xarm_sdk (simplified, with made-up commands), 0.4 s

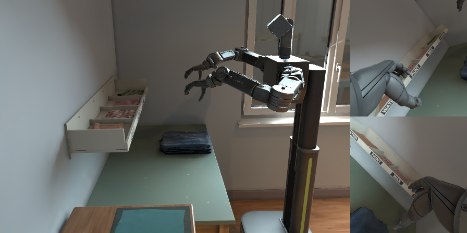R 550 -232 474, 37 6 -93, 91 15 38, 80, tips 13 -7 104, 17 85 105, 3 85 105, -10 86 103, -23 84 88. L 561 205 478, 38 -18 -91, -82 39 -42, 60, tips 12 -3 104, 18 -76 105, 3 -76 105, -11 -76 102, -22 -74 92. Base. Camera 625 1739 867, 2 -95 -31, -100 -1 -2
right.set_servo_cartesian([549.7, -232.2, 474.1, 157.9, 0.0, 99.4])
right.set_gripper_position(841)
right.move_thumb(12.8, -6.9, 104.0)
right.move_index(17.5, 85.5, 105.1)
right.move_middle(3.0, 85.4, 104.7)
right.move_ring(-10.4, 86.3, 102.5)
right.move_little(-23.4, 84.4, 87.7)
left.set_servo_cartesian([560.8, 205.0, 477.6, -155.1, 0.1, -115.3])
left.set_gripper_position(636)
left.move_thumb(12.3, -2.9, 104.3)
left.move_index(18.1, -75.9, 104.8)
left.move_middle(3.4, -75.7, 104.9)
left.move_ring(-10.8, -76.0, 102.3)
left.move_little(-22.3, -74.2, 91.8)
base.move(0.0, 0.0, 0.0)

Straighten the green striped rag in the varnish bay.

right.set_servo_cartesian([551.7, -232.1, 473.2, 157.9, 0.0, 99.4])
right.move_thumb(12.8, -6.8, 104.0)
right.move_middle(3.0, 85.2, 104.7)
right.move_little(-23.6, 84.9, 87.7)
left.set_servo_cartesian([562.8, 205.2, 476.7, -155.2, 0.0, -115.3])
left.set_gripper_position(637)
left.move_index(18.1, -76.1, 104.8)
left.move_middle(3.4, -75.9, 104.9)
left.move_ring(-10.8, -76.2, 102.3)
left.move_little(-23.6, -77.1, 91.0)
base.move(-18.3, 0.0, 0.0)
